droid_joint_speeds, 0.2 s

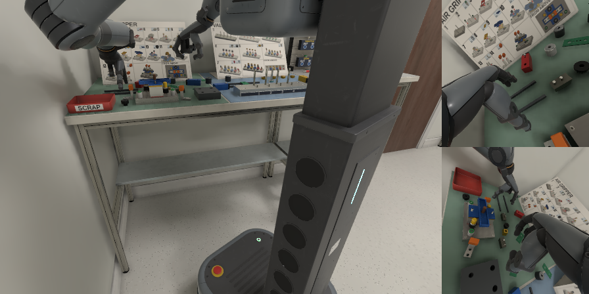R joints 99 59 -104 111 -116 39 -118, 511 -29 987, 1 1 -100, 89 46 1, 21, tips 17 21 108, 26 72 109, 6 44 75, -13 40 67. L joints 42 43 -47 82 48 -51 19, 692 186 892, -1 0 -100, -93 38 1, 94, tips 16 9 123, 29 -102 125, 6 -102 125, -13 -40 66. Torso joints 711. Base. Camera -278 454 1104, 68 -55 -48, -63 -78 1

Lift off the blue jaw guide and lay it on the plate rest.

[0.00, 0.00, 0.00, 0.00, 0.00, 0.00, 0.00, 0.79, 0.000, 0.000, 0.000, 0.000, 0.000, 0.000, 0.000, 0.000, 0.000, 0.000, 0.000, 0.000, -0.20, 0.31, 0.15, 0.86, -0.16, -0.39, 0.41, 0.02, 0.000, 0.000, 0.000, 0.000, 0.000, 0.000, 0.000, 0.000, 0.000, 0.000, 0.000, 0.000, 0.000, 0.000, 0.000, 0.00]
